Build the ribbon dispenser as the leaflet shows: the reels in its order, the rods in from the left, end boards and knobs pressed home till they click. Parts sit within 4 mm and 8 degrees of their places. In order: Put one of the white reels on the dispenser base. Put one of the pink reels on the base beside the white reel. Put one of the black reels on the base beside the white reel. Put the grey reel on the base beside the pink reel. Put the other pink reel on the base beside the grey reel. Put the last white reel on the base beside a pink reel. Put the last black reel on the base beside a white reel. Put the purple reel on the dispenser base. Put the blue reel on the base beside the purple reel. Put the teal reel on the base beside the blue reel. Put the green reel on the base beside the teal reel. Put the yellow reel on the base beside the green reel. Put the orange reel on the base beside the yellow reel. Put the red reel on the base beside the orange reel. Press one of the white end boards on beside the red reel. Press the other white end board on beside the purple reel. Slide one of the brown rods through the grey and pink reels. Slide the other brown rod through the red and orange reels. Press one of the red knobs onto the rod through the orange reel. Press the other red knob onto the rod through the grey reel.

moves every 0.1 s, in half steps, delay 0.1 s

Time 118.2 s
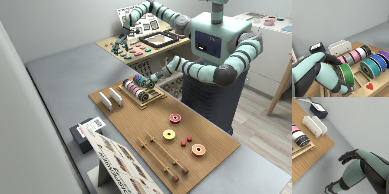C538 R454632538501600502419502442068t513499605i520580605m506579605e506582619 L497657482456581539580516558050t513493605i520430605m505430606e577612417

L481506533523498516500e493546515
L482510529513498510500
L486512524
L493506515502500501500
L499500504
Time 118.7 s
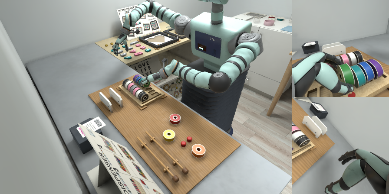C538 R454632538501600502419502442068t513499605i520580605m506579605e506582619 L492660488451575545579515560050t513493605i520430605m505430606e575620422

hold
hold
L502500501494502495500
L499504502489504491500t499486499
L498504503
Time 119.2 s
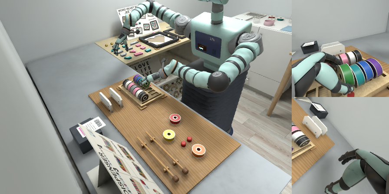C538 R454632538501600502419502442068t513499605i520580605m506579605e506582619 L492661488454578543580515558050t513493605i520430605m505430606e573619423

L499504504
L503506500506500505500
L507508495511500509500t500490500i500504500m500507499
L507508495509500507500t500497500i500501500m500502500
L505504497506500505500t500501500i500499500m500499500
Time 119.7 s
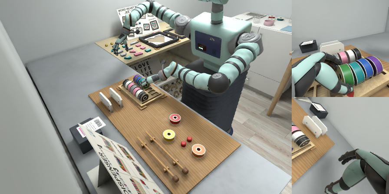C538 R454632538501600502419502442068t513499605i520580605m506579605e506582619 L492663488452574546580515559051t512494605i520430605m505430606e575623422

Lt500501500i500498500m500498500
L503498500t500501500i500498500m500498500
Lt500502500i500497500m500498500
Lt500503500i500496500m500497500
Lm500496500
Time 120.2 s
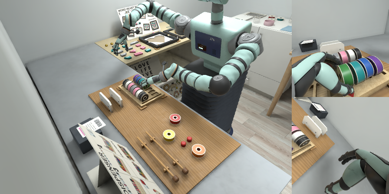C538 R454632538501600502419502442068t513499605i520580605m506579605e506582619 L492664488451573547579515559057t512496605i520426606m505426606e576624422

hold
L504494498i500499500e498492499
L507476495t501500500e501480493
L513456487e504468485
L519454467489500494500e510446475
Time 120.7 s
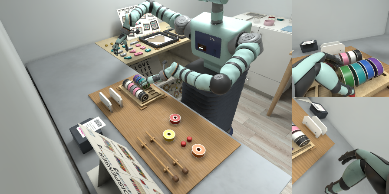C538 R454632538501600502419502442068t513499605i520580605m506579605e506582619 L493658486452574546579515559061t513498605i520424606m505423606e577620420

L522462441477502487500i500499500e515428471
L520472429471502482500e518422474
L522482428469502478500t500501500i500499500e516426480
L521486425469502478500e517434485
L520490424466502478500t500502500i500499500m500499500e517440488
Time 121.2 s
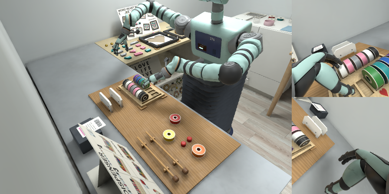C538 R454632538501600502419502442068t513499605i520580605m506579605e506582619 L499654468465590527583516553062t513498605i520423606m505423606e582601413

L520490424466502478500e516446492
L520492424466502478500i500498500m500498500e514456496
L521494425466502478500e512462497
L521498425466502478500t500501500e508470499
L520498424468502480500e508474499
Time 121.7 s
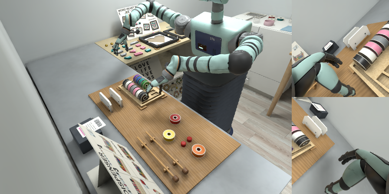C538 R454632538501600502419502442068t513499605i520580605m506579605e506582619 L504654446484599497587515546066t513500605i520421606m505422606e586589411

L521498425468502480500t500501500i500499500m500499500
L520500427466502478500t500501500
L518500425466502478500
L521502425468502480500
L521504425468502480500
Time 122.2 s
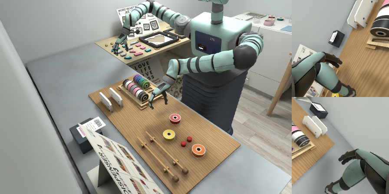C538 R454632538501600502419502442068t513499605i520580605m506579605e506582619 L510655422505593464591510540068t513501605i520420606m505421606e588585411

L521508425466502478500
L520510427466502478500
L519510428468502480500e491502505
L518514430467502481500
L515518443472502483500
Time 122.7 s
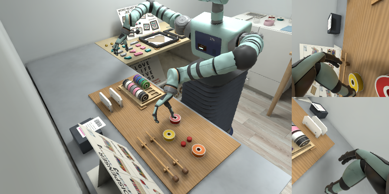C538 R454632538501600502419502442068t513499605i520580605m506579605e506582619 L515658401521576438593503536068t513501605i520420606m505421606e587586411

L512520459482500488500
L509512479489500494500
L505504494
hold
hold
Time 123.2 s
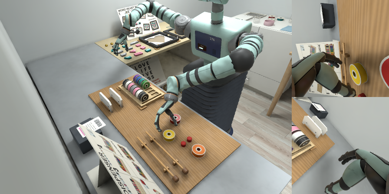C538 R454632538501600502419502442068t513499605i520580605m506579605e506582619 L517660396524570433594502535068t513501605i520420606m505421606e586588411

hold
hold
L505518494
L506538489
L506536489
L507526491t500498500i500502500m500502500
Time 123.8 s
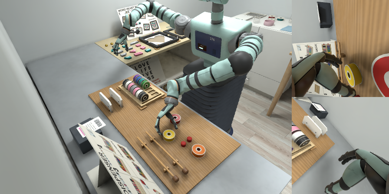C538 R454632538501600502419502442068t513499605i520580605m506579605e506582619 L517667395524570433594502535068t513501605i520420606m505421606e586593411

L507518495i500501500m500501499
L504512495t500493500i500503500m500503499
L502508497t500497500i500503500m500503500
L504504498t500493500i500509500m500508500
Lt500497500i500510500m500505500
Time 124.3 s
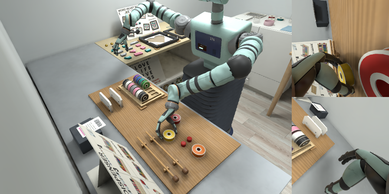C538 R454632538501600502419502442068t513499605i520580605m506579605e506582619 L518671394524570433594502535058t513496605i520425606m505425605e586595411

Lt500497500i500504500m500505500
Lt500501500i500499500
Lt500495500i500501500m500502500
L502494504t500489500i499504500m500504500
L498474519506500505500t500485499i499506500m500506499
L494452536514498511500i499506500
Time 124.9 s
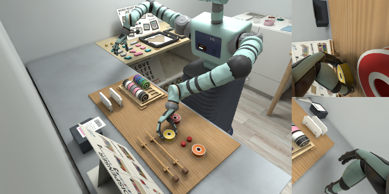C538 R454632538501600502419502442068t513499605i520580605m506579605e506582619 L517670394524571434594502535052t513493605i520428606m505429605e586594410

L493450551523498516500i500508500m500508499e511464499
L493458561531498519500t501487499
L491466567532498520500
L488472567532498520500i499507499
L488476567532496520500
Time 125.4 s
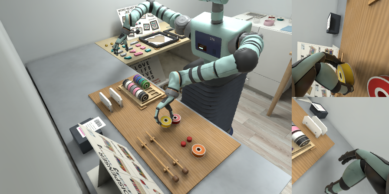C538 R454632538501600502419502442068t513499605i520580605m506579605e506582619 L514660411511588453592508538051t513493605i520429606m505430605e590587409

L490478571534496522500
L488480573534498522500
L490484571532498520500
L490488571534498522500e497506500
L488490570534498522500
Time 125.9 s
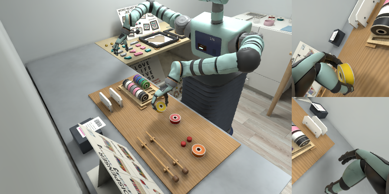C538 R454632538501600502419502442068t513499605i520580605m506579605e506582619 L510655431494598483589514544051t513493605i520429605m505430605e590587409

L487490571534498522500
L487490571534498522500
L488494570532498520500
L488496570532498520500
L488500573534498522500
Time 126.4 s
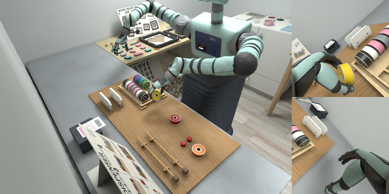C538 R454632538501600502419502442068t513499605i520580605m506579605e506582619 L504654454472595516584516552051t513493605i520430605m505430605e588595409

L488502570533498523500
L487504571533498523500e484558510
L485508570532496520500e480562515
L487512568528498520500e479568519
L486518563523498516500e479568524
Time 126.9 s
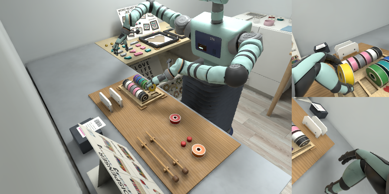C538 R454632538501600502419502442068t513499605i520580605m506579605e506582619 L499656475455579541580516558051t513493605i520430605m505430605e583611412

L487520548513498510500e480552525
L492520532505500504500e483534522
L498512516e491516511
hold
hold
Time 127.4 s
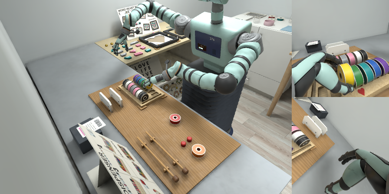C538 R454632538501600502419502442068t513499605i520580605m506579605e506582619 L496660483451575545579515560051t513493605i520430605m505430605e580619417

hold
L504502498498502499500
L504508498498504499500
L501508498
L500506500502502501500
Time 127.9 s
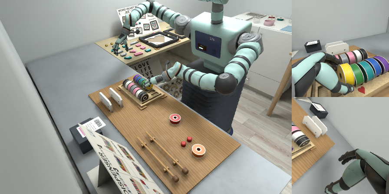C538 R454632538501600502419502442068t513499605i520580605m506579605e506582619 L496661482453576545580515558051t513493605i520430605m505430605e580619417

L503506500506500505500
L505508497509500507500t500490499i500505500m500505499
L507510495509500507500t499497500i500502500m500502500
L507508495506500505500t499501500i499500500m500499500
L507506495503500502500t498502500i499499500m500499500
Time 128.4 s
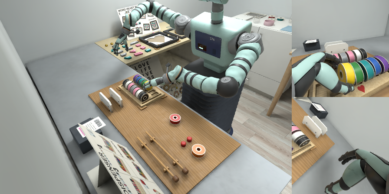C538 R454632538501600502419501442068t513499605i520580605m506579605e506582619 L497664482449570550579515559052t514493605i521428605m505430605e584625416

Lt499502500i499499500m500497500
Lt500503500i500498500m500496500
Lt500504500i500497500m500496500
L502496501t500502500i500496500m500496500
hold
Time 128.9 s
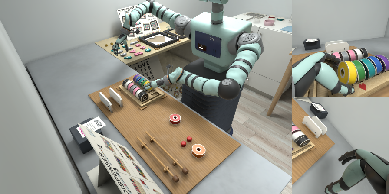C538 R454632538501600502419502442068t513499605i520580605m506579605e506582619 L497664482449570551579515559060t513497605i520425605m505425605e584625415

L502494501494498495500
L501488506482498488500e467458512
L499484507472498480500
L499484507469496478500
L501488508477498481500
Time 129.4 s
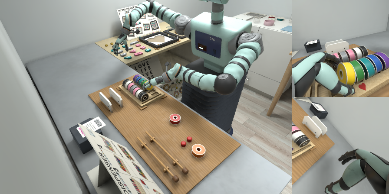C538 R454632538501600502419502442068t513499605i520580605m506579605e506582619 L496663482456581539580515558061t513497605i520423605m505424605e576615419

L503494502487500490500
L503496500
hold
Lt500496500i500505500m500505500
L503496500
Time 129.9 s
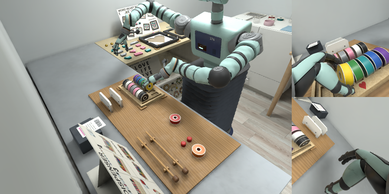C538 R454632538501600502419502442068t513499605i520580605m506579605e506582619 L497662483461587532581515557061t513497605i520423605m505424605e574613421

Lt500496500i500505500m500505500
Lt500496500i500505500m500505500
Lt500499500i500501500m500501500
Lt500493500i500503500m500503499
Lt500487499i499505500m500505499
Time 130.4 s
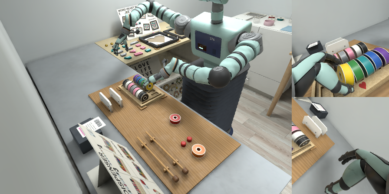C538 R454632538501600502419502442068t513499605i520580605m506579605e506582619 L496662483461587532581515557053t513495605i520429605m505429606e574613421

Lt500485499i499506500m500506499
Lt500485499i499508500m500507499
Lt501486499m500508499
hold
hold
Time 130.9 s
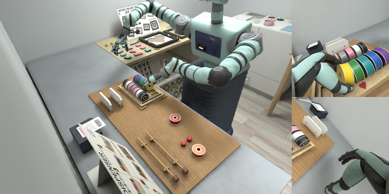C538 R454632538501600502419502442068t513499605i520580605m506579605e506582619 L496662483461587532581515557050t513493605i520430606m505429605e574613421

L501496498511502509500
L500496497522506515500
L501498496522504515500
L502498497519502515500e523528487
L502500501516500512500
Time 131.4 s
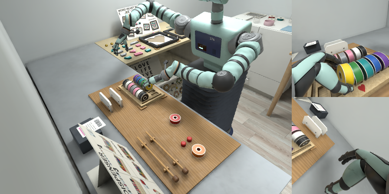C538 R454632538501600502419502442068t513499605i520580605m506579605e506582619 L496662483454576545581515557050t513493605i520430606m505430605e579619417

L502502501513500510500
L504506498513500510500
L507508495511500509500
L507508495509500507500
L505506497506500505500t501489499i500506499m500506499
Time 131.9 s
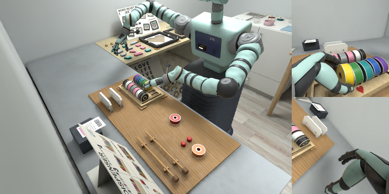C538 R454632538501600502419502442068t513499605i520580605m506579605e506582619 L496663483448568552580515559050t513493605i520430606m505430605e584626416

L504502498503500502500t500496500i500502500m500502500
Lt500501500i500499500m500499500
Lt500501500i500498500m500498500
Lt500502500i500498500m500498500
Lt500502500i500497500m500498500
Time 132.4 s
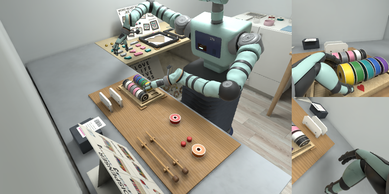C538 R454632538501600502419502442068t513499605i520580605m506579605e506582619 L496664482447566554579515559054t513495605i520428605m505428605e585628416

Lt500504500i500496500m500497500
Lt500503500m500496500
Lm500497500
hold
hold
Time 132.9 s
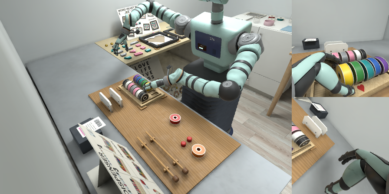C538 R454632538501600502419502442068t513499605i520580605m506579605e506582619 L496664482447566554579515559062t513498605i520424605m505424605e585628416

hold
L507476495
L514456486e505462481
L525454461492500494500
L533462439483502489500
L538472423474502484500
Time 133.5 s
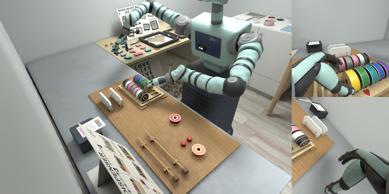C538 R454632538501600502419502442068t513499605i520580605m506579605e506582619 L501656474450571549580516558062t513498605i520424605m505424605e589616409

L540480417469502481500i500499500m500499500e535410472
L539486416466502478500
L537490417466502478500t500501500i500498500
L540492417467502477500
L540492417467502477500t500501500m500499500
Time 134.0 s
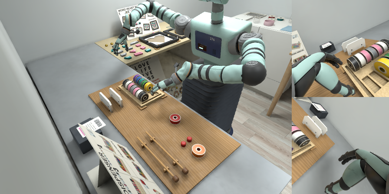C538 R454632538501600502419502442068t513499605i520580605m506579605e506582619 L512654449468592523585517551064t513499605i520422605m505423605e599596403

L539492416466502478500t500501500e531444496
L537494415466502478500t500501500i500499500m500498500e526452500
L539496416465502477500m500499500e527464498
L539498416465502477500t500501500i500499500m500499500e523470500
L539500416466500478500t500501500m500499500
